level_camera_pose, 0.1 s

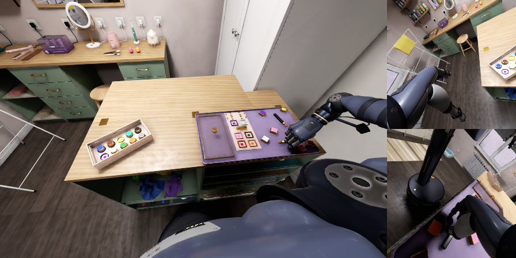R 443 508 309, 0 100 0, -89 0 -46, 11, tips 15 28 124, 16 64 126, 6 44 70, -10 40 61, -21 40 55. L -514 224 73, 0 100 0, 60 0 -80, 96, tips 15 12 123, 21 -106 124, 4 -106 125, -13 -107 122, -28 -104 102. Camera 533, 0 78 62, 100 0 0
R611627327500600500411500454011t500500500i500500500m500500500r500500500l500500500 L372556268500600500560500420096t500500500i500500500m500500500r500500500l500500500

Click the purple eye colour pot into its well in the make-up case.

R611624327500600500411500454000t501512497i501489497m500500498r500500497l500500499
